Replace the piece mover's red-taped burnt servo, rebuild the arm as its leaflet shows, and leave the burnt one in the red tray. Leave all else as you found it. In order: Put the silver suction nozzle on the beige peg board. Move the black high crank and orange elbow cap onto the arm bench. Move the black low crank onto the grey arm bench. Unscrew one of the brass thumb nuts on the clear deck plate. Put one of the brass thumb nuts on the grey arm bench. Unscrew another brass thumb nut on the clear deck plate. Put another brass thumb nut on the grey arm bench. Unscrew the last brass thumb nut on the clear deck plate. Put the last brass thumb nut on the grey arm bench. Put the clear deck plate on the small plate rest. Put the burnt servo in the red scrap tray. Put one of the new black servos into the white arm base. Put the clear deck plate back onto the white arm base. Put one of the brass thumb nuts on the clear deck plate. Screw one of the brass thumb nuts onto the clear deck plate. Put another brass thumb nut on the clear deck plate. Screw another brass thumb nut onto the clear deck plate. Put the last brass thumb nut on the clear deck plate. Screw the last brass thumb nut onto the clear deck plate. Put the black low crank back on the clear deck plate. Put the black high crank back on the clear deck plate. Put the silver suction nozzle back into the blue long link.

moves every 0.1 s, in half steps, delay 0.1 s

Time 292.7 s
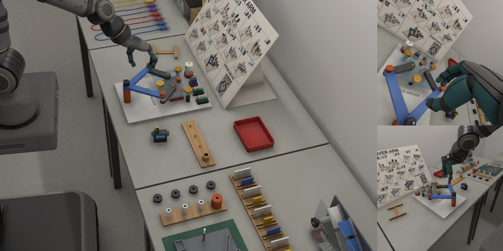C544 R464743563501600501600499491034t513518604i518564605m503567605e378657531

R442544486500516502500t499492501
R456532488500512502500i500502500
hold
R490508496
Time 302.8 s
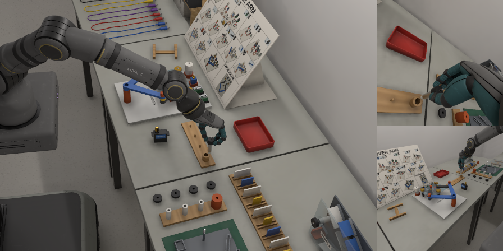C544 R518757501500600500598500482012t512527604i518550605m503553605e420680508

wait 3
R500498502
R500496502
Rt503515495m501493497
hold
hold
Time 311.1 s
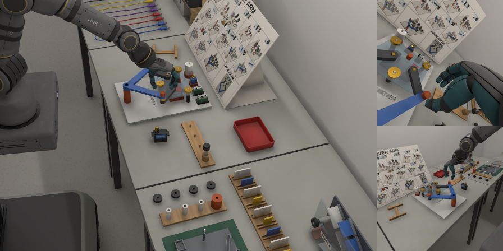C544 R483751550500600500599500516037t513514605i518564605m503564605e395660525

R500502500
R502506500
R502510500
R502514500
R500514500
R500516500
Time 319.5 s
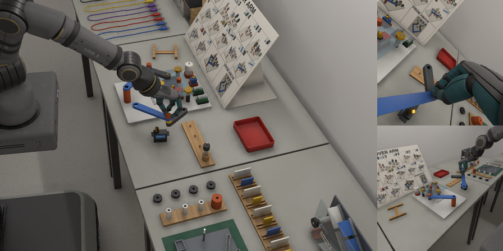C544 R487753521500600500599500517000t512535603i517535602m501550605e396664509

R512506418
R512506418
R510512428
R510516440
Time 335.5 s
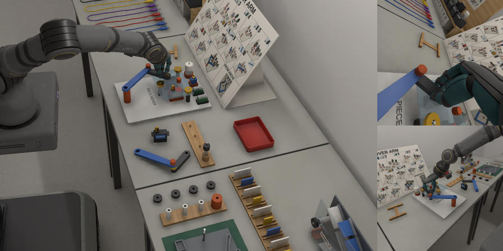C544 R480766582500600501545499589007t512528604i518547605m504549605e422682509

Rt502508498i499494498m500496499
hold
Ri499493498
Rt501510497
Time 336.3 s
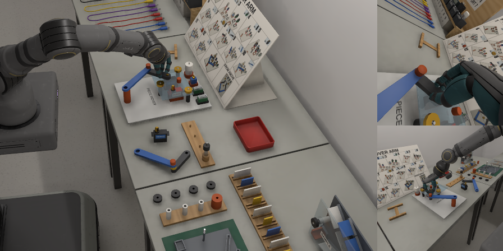C544 R480766582500600501545499590008t512528604i518548606m503549606e422682509

R500498500
R500496500
R500494500t502513496i499490496m501494497
R500492498
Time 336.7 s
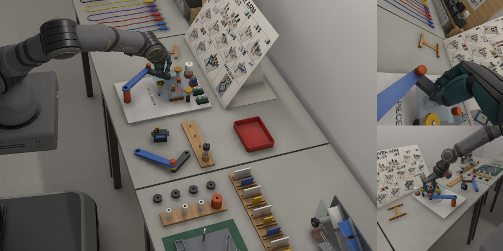C544 R480765582500600500545500590007t512528605i518547606m503549606e422682509

R500490498
R500488498
R500486498
R500486498
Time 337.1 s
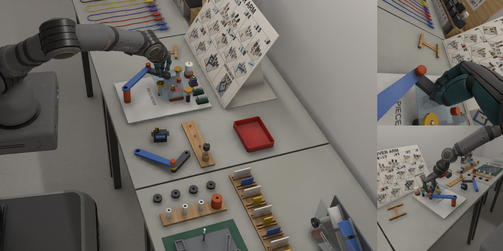C544 R480764582500600501545500590007t512528605i518547606m504549606e421681509

R500486498
R500484498
R500484498
R500484500
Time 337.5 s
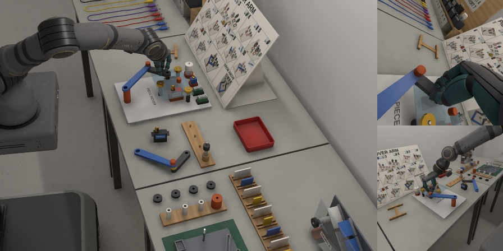C544 R480763582500600501545500590007t512528605i517547606m504548606e421681509

hold
hold
R500496500
R500498500
hold
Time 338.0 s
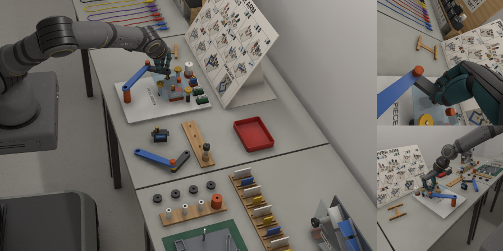C544 R480761582500600501545500590007t512528605i517547606m504548605e420680509

hold
R500494498t502519493i499488495m500494498
R502488498t502521492i499486494m500493497
R502482498
R502480500
R500480500
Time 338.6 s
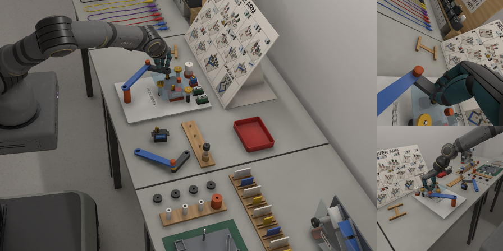C544 R480760582500600501545500590006t512528605i517547606m503548605e420680509

R500480500
R500480500
R500482500
R500486500
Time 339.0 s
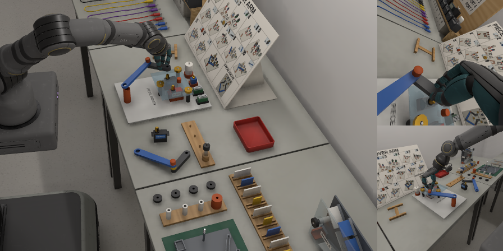C544 R480757582500600501545499590006t512528605i517547606m503547605e419679509

hold
hold
hold
hold
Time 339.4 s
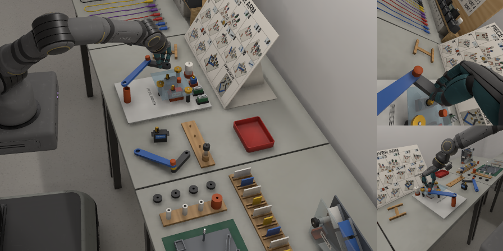C544 R480755582500600501545499590006t512528605i517547606m503547605e418678509

R498498504
R496496510
R494496514m501495498
R492494518
R488496528
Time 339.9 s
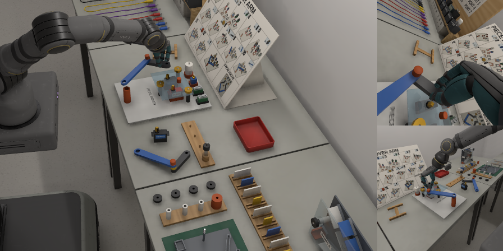C544 R480755584500600501545499589006t512528605i517547606m503548605e418678509

R482496538
R476498548
R472500552
R472500552
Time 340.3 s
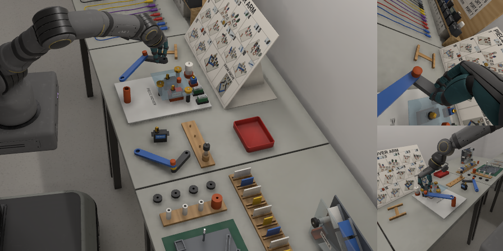C544 R477755590500600501545500589006t512528605i517547606m504548605e418676513

R472500552
R472500552
R472502552
R472502554
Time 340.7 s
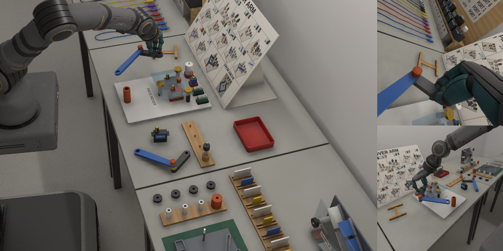C544 R473755598500600501545500589006t512528605i517547606m504548605e418675519

R472502554
R472502554
R474502552
R476510546
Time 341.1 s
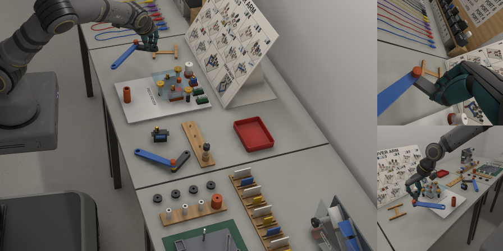C544 R468756607500600500545500590006t512528605i517547606m504548605e417673526

R478518542
R478524536
R478526536
R480528534
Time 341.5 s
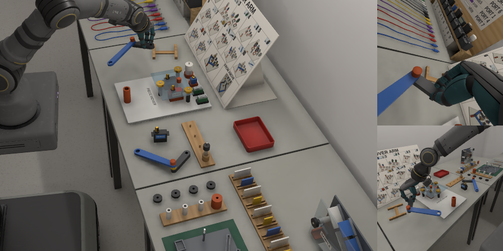C544 R465759613500600501545500589006t512528605i517547606m504548605e417673531

R482528532
R486528524
R490528516t502522491
R494530506
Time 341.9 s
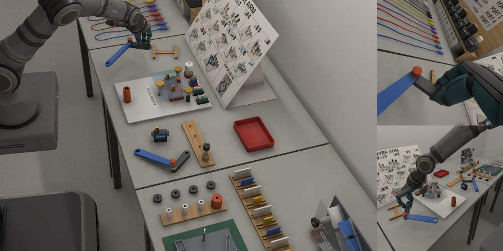C544 R462763618500600501545500590006t512528605i517547606m504548605e418675536

R498530502
R498530500
R498528500
hold
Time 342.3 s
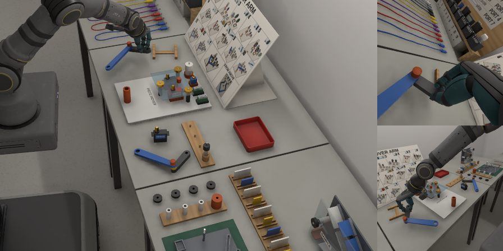C544 R462769618500600501545499590006t512529605i517547606m504548606e419676539

hold
hold
R500500498
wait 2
R500502500
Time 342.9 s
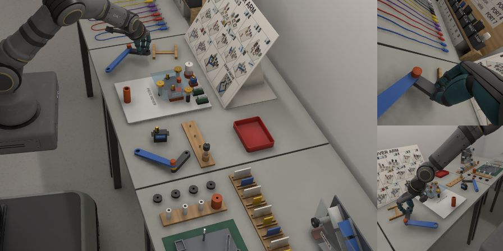C544 R462770618500600501545499590006t512529605i517547606m504548606e419677540

R500504500
R502508500
R502510498
R502510498
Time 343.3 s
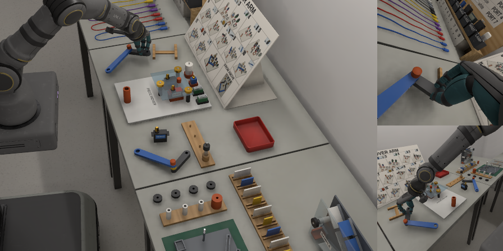C544 R462771619500600501545499589006t512529605i517547606m504548606e420677540

R502510498
R500510500
R500510500
R500510500
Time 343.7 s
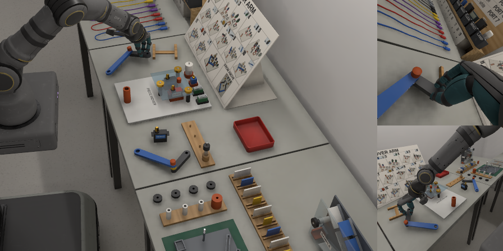C544 R462773619500600501545500590006t512529605i517547606m504548606e420678541

R500510500
R500512498
R500512498
R500512498
